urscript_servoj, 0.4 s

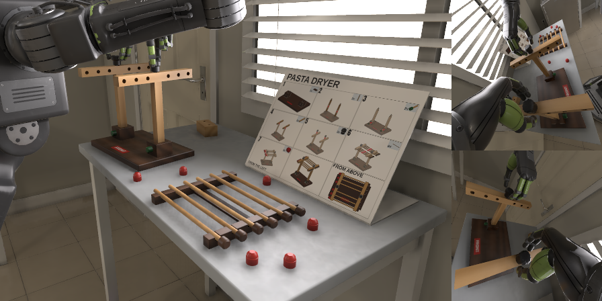R joints 108 47 -83 125 89 -70 38, 393 -78 297, 0 -1 -100, 72 69 -1, 42, tips 15 18 124, 24 75 126, 6 75 126, -10 41 63, -21 38 57. L joints 105 56 -85 108 118 -70 -23, 422 151 297, -1 1 -100, -24 97 1, 43, tips 15 -18 124, 23 -76 126, 6 -76 125, -10 -41 63, -21 -38 57. Torso joints 469. Base. Camera -296 -926 401, 72 61 -33, 65 -76 0
servoj([1.8893, 0.8280, -1.4571, 2.1801, 1.5602, -1.2138, 0.6651]) # right
rq_move(142) # right
set_thumb([0.015, 0.018, 0.124]) # right
set_index([0.024, 0.075, 0.126]) # right
set_middle([0.006, 0.075, 0.126]) # right
set_ring([-0.010, 0.041, 0.063]) # right
set_little([-0.021, 0.038, 0.057]) # right
servoj([1.8285, 0.9767, -1.4808, 1.8768, 2.0547, -1.2239, -0.4092]) # left
rq_move(142) # left
set_thumb([0.015, -0.018, 0.124]) # left
set_index([0.023, -0.076, 0.126]) # left
set_middle([0.006, -0.076, 0.125]) # left
set_ring([-0.010, -0.041, 0.063]) # left
set_little([-0.021, -0.038, 0.057]) # left
set_torso([0.469])
set_base([0.000, 0.000, 0.0000])

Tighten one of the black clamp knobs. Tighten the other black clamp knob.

servoj([1.6821, 0.7902, -1.2920, 1.9186, 1.9956, -1.2697, -0.3659]) # right
rq_move(141) # right
set_index([0.024, 0.076, 0.126]) # right
set_ring([-0.010, 0.041, 0.065]) # right
set_little([-0.021, 0.038, 0.059]) # right
servoj([2.0024, 1.0094, -1.6130, 2.1533, 1.5659, -1.1847, 0.6508]) # left
rq_move(141) # left
set_index([0.024, -0.077, 0.126]) # left
set_ring([-0.010, -0.041, 0.065]) # left
set_little([-0.021, -0.039, 0.059]) # left
set_base([0.000, 0.000, 0.0002])
